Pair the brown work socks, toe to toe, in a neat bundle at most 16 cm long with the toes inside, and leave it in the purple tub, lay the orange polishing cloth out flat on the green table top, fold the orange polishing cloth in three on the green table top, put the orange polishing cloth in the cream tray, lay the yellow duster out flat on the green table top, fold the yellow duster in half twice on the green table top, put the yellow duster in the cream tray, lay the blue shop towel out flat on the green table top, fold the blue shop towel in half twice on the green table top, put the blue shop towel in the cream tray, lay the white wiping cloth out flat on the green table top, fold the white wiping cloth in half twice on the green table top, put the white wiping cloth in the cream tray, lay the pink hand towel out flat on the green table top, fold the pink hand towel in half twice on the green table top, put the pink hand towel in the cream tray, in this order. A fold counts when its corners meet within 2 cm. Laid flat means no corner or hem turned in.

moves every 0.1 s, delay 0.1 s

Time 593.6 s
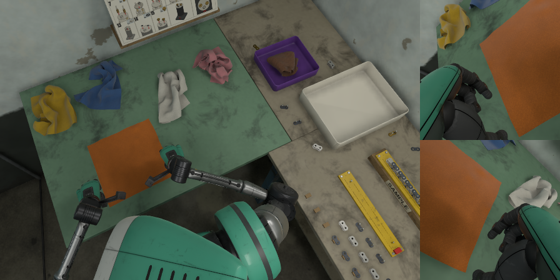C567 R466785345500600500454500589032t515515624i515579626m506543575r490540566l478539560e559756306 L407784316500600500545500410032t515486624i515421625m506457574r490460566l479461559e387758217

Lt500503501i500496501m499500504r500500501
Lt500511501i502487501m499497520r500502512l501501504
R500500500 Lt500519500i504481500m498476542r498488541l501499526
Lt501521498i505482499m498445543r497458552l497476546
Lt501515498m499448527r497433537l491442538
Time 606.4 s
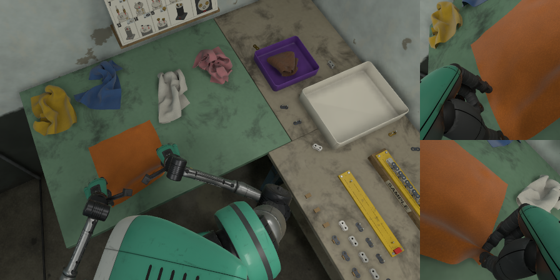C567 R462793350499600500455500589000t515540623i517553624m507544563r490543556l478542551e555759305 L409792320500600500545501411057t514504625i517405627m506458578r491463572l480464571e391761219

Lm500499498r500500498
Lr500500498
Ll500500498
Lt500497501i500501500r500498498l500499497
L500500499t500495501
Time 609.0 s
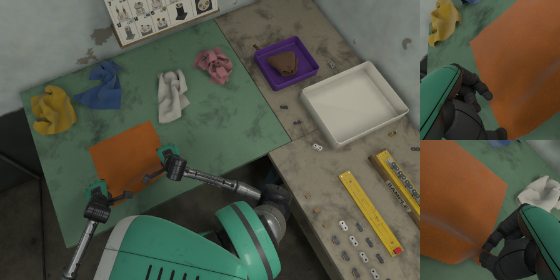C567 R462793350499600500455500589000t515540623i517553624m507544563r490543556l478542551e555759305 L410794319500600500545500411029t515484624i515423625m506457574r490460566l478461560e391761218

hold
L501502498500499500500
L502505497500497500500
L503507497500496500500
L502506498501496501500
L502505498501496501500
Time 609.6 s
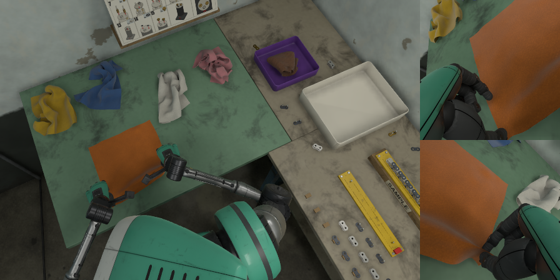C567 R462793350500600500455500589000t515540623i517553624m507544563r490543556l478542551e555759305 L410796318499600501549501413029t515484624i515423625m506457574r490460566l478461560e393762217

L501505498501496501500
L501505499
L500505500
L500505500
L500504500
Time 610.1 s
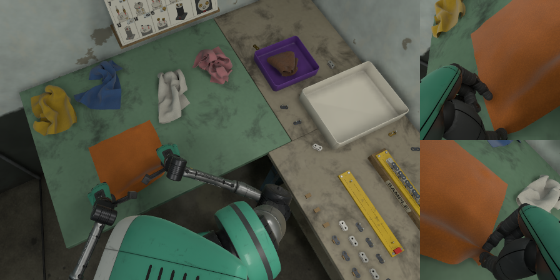C567 R462793350499600500455500589000t515540623i517553624m507544563r490543556l478542551e555759305 L411798318498600502552502415029t515484624i515423625m506457574r490460566l478461560e394763216

hold
hold
Lt500498500i500502500
Lt500493499i500507499m500500498r500499498l501500499
R500500500 Lt501489499i501511499m500500497r500500497l501500497
Lt501488498i501510498m500500497r500500497
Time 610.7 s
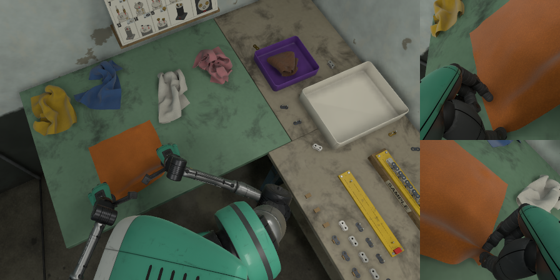C567 R462793350499600500455500589000t515540623i517553624m507544563r490543556l478542551e555759305 L411799318499600501552502415020t515478623i516430625m506457572r490460565l479461559e394763216

Lt501490499i501509499m500500497r500500497l501500497
Lt500495500i500503500m500500497r500500497
Lt500499501m500500497r500500497l500500498
Lm500500497r500500497l500500498
Lr500500499
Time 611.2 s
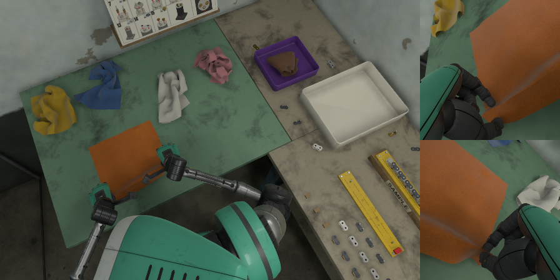C567 R462793350499600500455500589000t515540623i517553624m507544563r490543556l478542551e555759305 L411799318498600502552502415008t516469623i516437624m506457568r490460560l479461555e394763216

Lt499503501i499497501m500500502r500500502l500500502
Lt499504501m500502504r500500504l500501503
Lt499504501i499497501m500500507l500500505
Lt499500500i500501500r500499504
Lt500495499i500505499m500498502r500499501l500499501
Lt500490498i501510498m500500497r500499498l501500497
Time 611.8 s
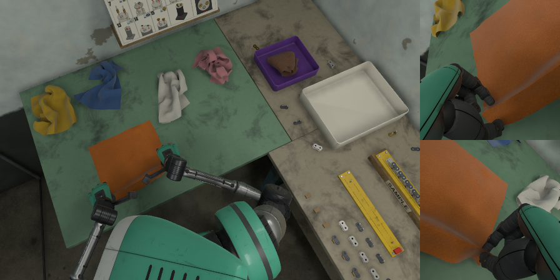C567 R462793350499600500455500589000t515540623i517553624m507544563r490543556l478542551e555759305 L411799318498600502552502415011t515471624i515434625m506457574r490460565l479461559e394763216

Li501509498l501500497
Lt501493498i501507498m500500497r500500497
Lm500500497r500500497l501500498
Lt500497499i500503499m500500497l500500498
Lm500500497r499500497l500500498
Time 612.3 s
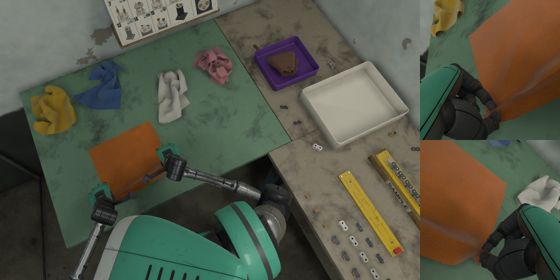C567 R462793350499600500455500589000t515540623i517553624m507544563r490543556l478542551e555759305 L411799318498600502552502415000t516460621i517445623m507457569r491459561l479461555e394763216

Lt500497500m500500497l500500498
Lm500500497r500499497l500499498
Li500503499m500500497l500499498
Lt500496499i500504499m500499498
Lr500499499l500499499
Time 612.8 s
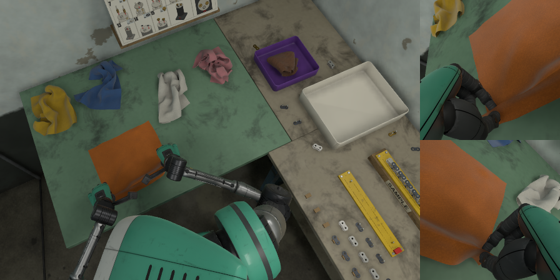C567 R462793350499600500455500589000t515540623i517553624m507544563r490543556l478542551e555759305 L411799318498600502552502415000t516459622i516444623m507456564r490459557l479460552e394763216

Li501505499m500499499
Lm500499499r499499499l500499499
Lr499499499
Lt501495499i501505498
Lt500495499
hold
Li500506498
Lt500495498
hold
Li501507498
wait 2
R500499500499499500500 L500496500499500499500
R500499500498498499500 L500492500497500498500
R500498501497497499500 L499489502497501498500
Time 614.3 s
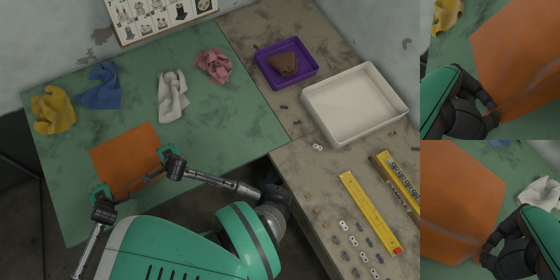C567 R462793349500600499454501589000t515540623i517553624m507544563r490543556l478542551e555758306 L411798317499600501552501415000t516460622i516445624m507455562r490457556l478458551e394763217

R500498501497497499500 L499488503497501498500
R500497502497497499500 L498489503496501498500
R500497501497498498500 L499489503496500498500
R500497501497498498500 L499491503496500498500e496498512
R499497501497498499500 L498491504496501498500
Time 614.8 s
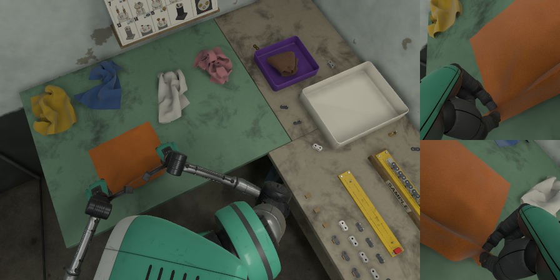C567 R462792350503600494450506586000t515540623i517553624m507544563r490543556l478542551e553758308 L410793319503600495551494414000t516460623i516445624m507455562r490457556l478458551e393762222

R498496503495498498500 L497492505494501498500
R497495505492499496500 L497491507492500496500
R496494508490500495500 L496492509491500495500
R495494510490500495500 L495492512491500495500
R495493512491500495500 L494493512491500496500
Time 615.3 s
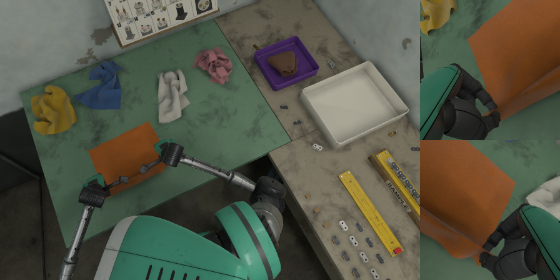C567 R461790352508598482449520584000t515540623i517553624m507544563r490543556l478542551e546757313 L409789321509598482550480416000t516460622i516445624m507455562r490457556l478458551e393761232

R494493513491500496500 L494494513490500496500
R494495513491500496500 L494495513490500495500
R494497513490500495500 L494497513490500495500
R494500513490500495500 L494500513490500495500
R494502513489500494500 L494503514489500495500
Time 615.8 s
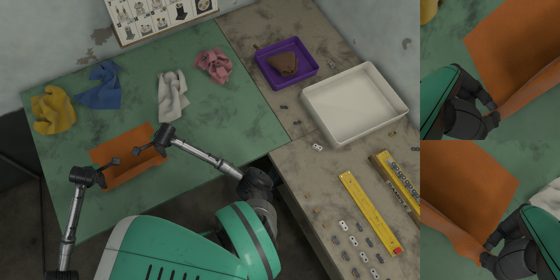C567 R458787358516593466452538579000t515540623i517553624m507544563r490543556l478542551e535753320 L406786327517592466547462421000t515460622i516445624m507455562r490457556l478458551e394758246

R494505514489500494500 L493505514489500495500t501494498
R493506514488500494500 L493506514489500495500
R494508512488500494500 L494507513489500494500
R495508511489500495500 L496508512489500494500
R496508509491500496500 L496508509491500496500
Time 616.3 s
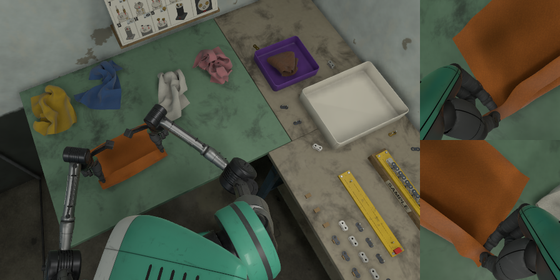C567 R455790363526581448457558569000t515540623i517553624m507544563r490543556l478542551e521747325 L403789333526582448542442430000t515460622i516445624m507455562r490457556l478458551e397751259

R497507507493500497500 L497507506493500497500e500487516
R498508505495500497500 L498508505494500497500
R498509505495500497500 L498509504495500497500e499488512
R498509504495500497500 L499510504495500497500
R499509503495500497500 L498509503495499498500e500490510
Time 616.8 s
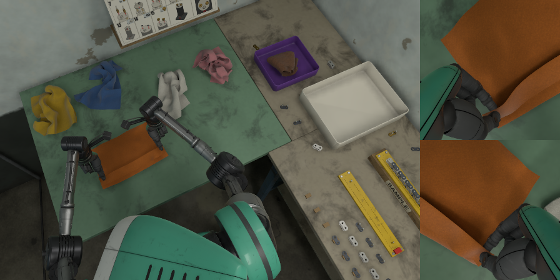C567 R454794366530573438460569561000t515540623i517553624m507544563r490543556l478542551e513742327 L402793336531573438538431438000t515460622i516445624m507455562r490457556l478458551e397745267

R500506501
L499502500499500500500
hold
hold
R500500500
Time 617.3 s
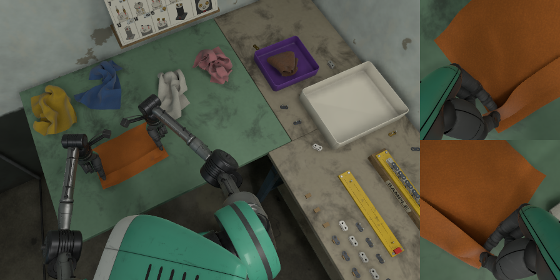C567 R454796367532570436462571559000t515540623i517553624m507544563r490543556l478542551e511741327 L402795337532569436537428441000t515460622i516445624m507455562r490457556l478458551e397744269

hold
hold
hold
hold
R500499499
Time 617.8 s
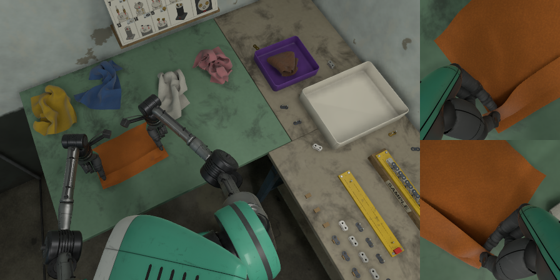C567 R454796367532570436462571559000t515540623i517553624m507544563r490543556l478542551e511741327 L402795337532570436537428441000t515460622i516445624m507455562r490457556l478458551e397744268

hold
hold
R500500500
hold
hold
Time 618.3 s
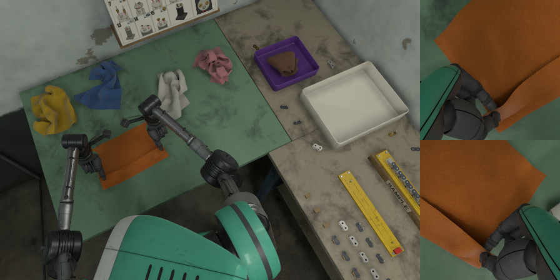C567 R454796367532570436462571559000t515540623i517553624m507544563r490543556l478542551e511741327 L402795337532570436537428441000t516459622i516445624m507455562r490457556l478458551e397744268

hold
hold
hold
hold
hold
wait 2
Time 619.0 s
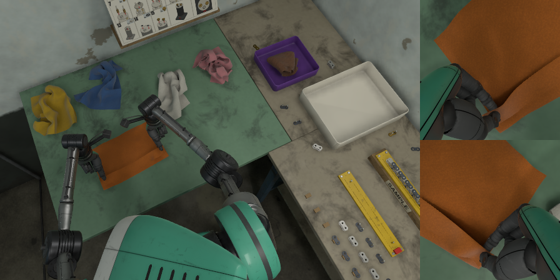C567 R454796367532570436462571559000t515540623i517553624m507544563r490543556l478542551e511741327 L402795337532570436537428441000t516459622i516445624m507455562r490457556l478458551e397744268

hold
hold
hold
hold
hold
hold
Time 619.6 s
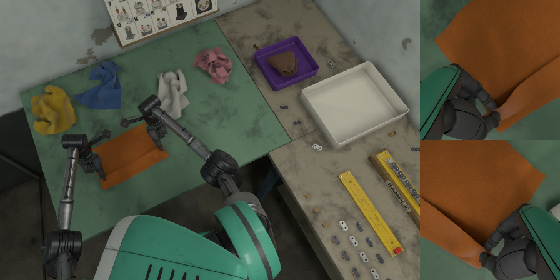C567 R454796367532570436462571559000t515540623i517553624m507544563r490543556l478542551e511741327 L402795337532570436537428441000t515459622i516445624m507455562r490457556l478458551e397744268

hold
hold
hold
hold
hold
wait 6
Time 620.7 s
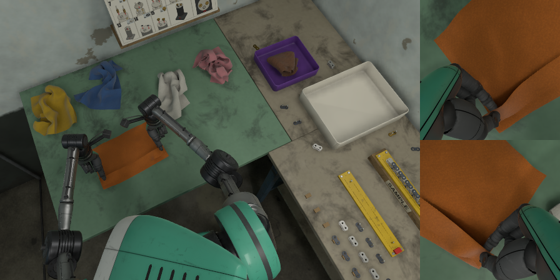C567 R454796367532570436462571559000t515540623i517553624m507544563r490543556l478542551e511741327 L402795337532570436537428441000t515459622i516445624m507455562r490457556l478458551e397744268

hold
hold
hold
hold
hold
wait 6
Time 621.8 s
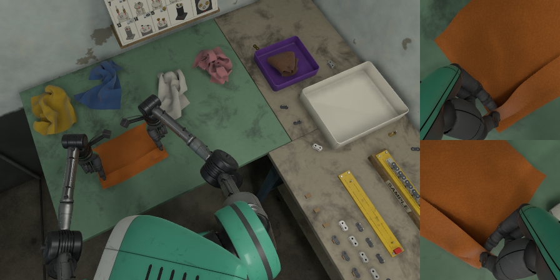C567 R454796367532570436462571559000t515540623i517553624m507544563r490543556l478542551e511741327 L402795337532570436537428441000t515459622i516445624m507455562r490457556l478458551e397744268

hold
hold
hold
hold
hold
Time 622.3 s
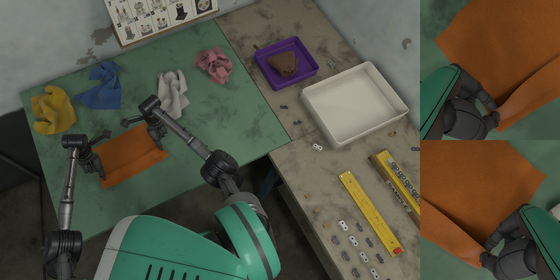C567 R454796367532570436462571559000t515540623i517553624m507544563r490543556l478542551e511741327 L402795337532570436537428441000t515459622i516445624m507455562r490457556l478458551e397744268

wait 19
R501498498e504498502 L501498498
R502496497t501505498i501495498m500500501r500499501l500500501 L502496497t501497499i501504498m500500502r500500501l500500501e495499497
R502495497t501497500i500503500m499499505r500498504l501497503 L502495496t500504501i499497500m500503504r501503503l501503503
R502496496t500494501i499506501m499499509r500499506l501498507 L502496496t500508502i499494501m499501509r500502506l501502505e493499497
R502495496t500488501i498512501m500500505r500498508l500499504 L502496496t500515502i499487502m499500509r500501508l501502507
R502495496t500493501i499507501m500500502l500500503 L502495497t500507501i499494501r500500506
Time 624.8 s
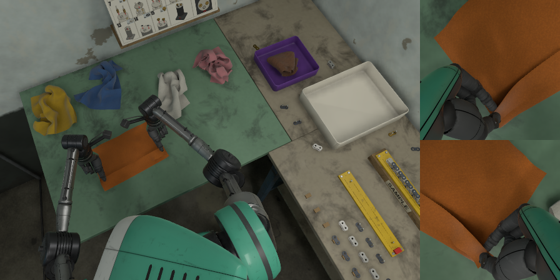C567 R455794365532570436462571559000t515536623i516558625m506543570r490541561l479539556e513742328 L403794335532570436537428441001t515465624i516440625m506457569r490460561l479461555e395743267

R502496497t500492501i499508501m500500502l500500502 L503495497t500508500i499493500r500500504l500500503
R502496497t500490500i500510500m500499503r500500502 L503495497t500510500i500491500m500500502
Rt500490500i500510500m500500502r500500501l500500502 Lm500500501
Rm500500502 Li500495500
Lt500502500
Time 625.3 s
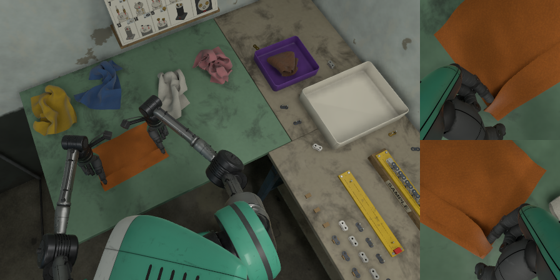C567 R456792364532570436462571559022t515521624i515573625m506543573r490540566l478539559e515743328 L404792334532570436537428441024t515480624i516426625m506456574r490460566l479461559e394744266

hold
hold
R499496501 L499496502
R498492504 L498492504
R498490505 L498489505
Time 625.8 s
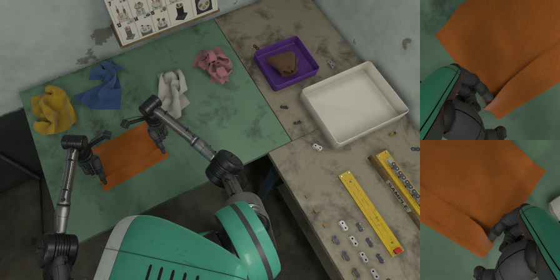C567 R455791365532570436462571559024t515519624i515574625m506543574r490540566l478539559e514742328 L403790335532570436537428441025t515481624i515426625m506456574r490460566l479461559e394743267

R498491505 L498491504
R498492504 L498493504
R498495503 L498495503501500500500
R499497501506500503500 L499496502507500503500
R499497500513500507500t500499500 L500498500513500507500i500499500
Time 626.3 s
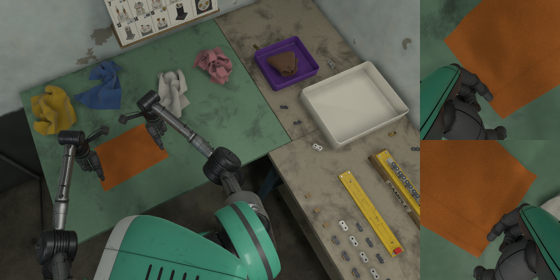C567 R454788367531572438461569560024t515519624i515574625m506543574r490540566l478539559e514740329 L402787337531572438538431439025t515481624i515426625m506456574r490460566l479461559e394742267

R500497498518501509500 L501498499517500509500
R499497497518501509500i499501500e532516492 L502498499518500509500t500501500
R498499497518500509500 L502498499518500509500
R497500497517500509500t500499500i500501500 L503500500518500509500
R497501496517500509500 L503500500517500509500
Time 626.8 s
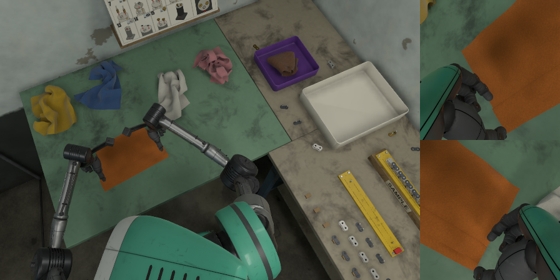C567 R453788367518591463452541578026t515519624i515575626m506543574r490540566l478539559e529749325 L403787338517591463547460422026t515482624i515425625m506456574r490460566l479461559e389749254

R497501496517500509500i500501500 L503501499517500509500t500501500i500499500
R497501495518500509500 L504501499518500509500
R496502495518500509500t500499500 L505502499518500509500t500501500
R496503494518500509500 L505502500518500508500e494506476
R495504494517500509500i500501500 L505504500518500508500t500501500
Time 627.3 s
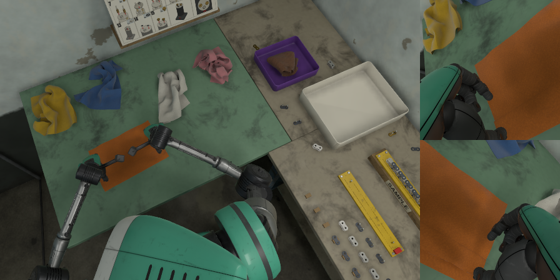C567 R450789366502600493449507586027t515517624i515576625m506543574r490540566l478539559e540754318 L404788339502600493551493414027t515482624i515424625m506456574r490460566l479461559e386754242

R494505494517500509500 L505505500518500509500
R495505494517500509500 L506505499516500509500
R497503495511500506500 L504503499511500505500
hold
hold
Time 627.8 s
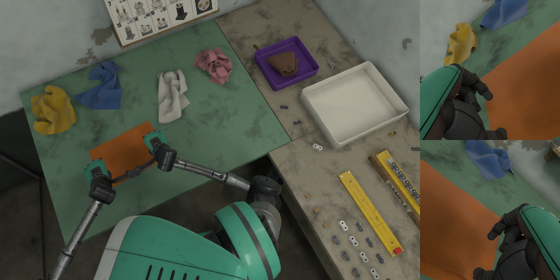C567 R448791364490598515449482584028t515517624i515577625m506543574r490540566l478539559e546758312 L406790339491598515551518416028t515483624i515424625m506456574r490460566l479461559e386756233

R500501501500500500500
hold
hold
R500503500 L500504499
R499507501 L500508498
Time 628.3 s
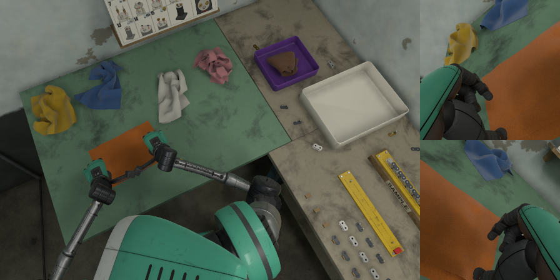C567 R448791364490598515449482584028t515517624i515577625m506543574r490540566l478539559e546758312 L405790339491598515551517416028t515483624i515424625m506456574r490460566l479461559e386757233

R499509501 L500510498
R499508501 L500509498500500501500
R500507500 L500508499
R500506500 L501507499
R500505500 L500505500
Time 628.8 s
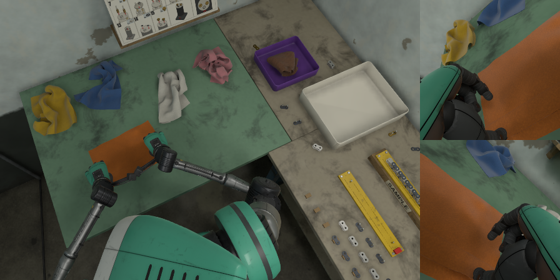C567 R447795365491598515449482584028t515517624i515577625m506543574r490540566l478539559e546758311 L406795339491598515550518415028t515483624i515424625m506456574r490460566l479461559e387757232

R500505500 L500505500
R500504500 L500504500
R500503500 L500503500
R500502500 L500501500
hold
